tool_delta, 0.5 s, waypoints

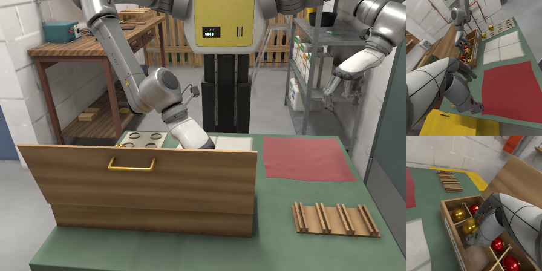R -6 446 655, 15 98 9, 54 -1 -84, 29, tips 13 18 134, 16 78 135, 7 49 68, -12 47 60. L 369 338 805, 0 100 0, 93 1 36, 68, tips 12 -9 134, 26 -93 136, 7 -93 135, -11 -44 71. Base. Camera 539, -1 47 88, 100 3 0

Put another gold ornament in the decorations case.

R496500520500500500485t499512498i501488498m500499501r500500500 L500500500500500500501t500500500i500500500m500500500r500500500 B500500500
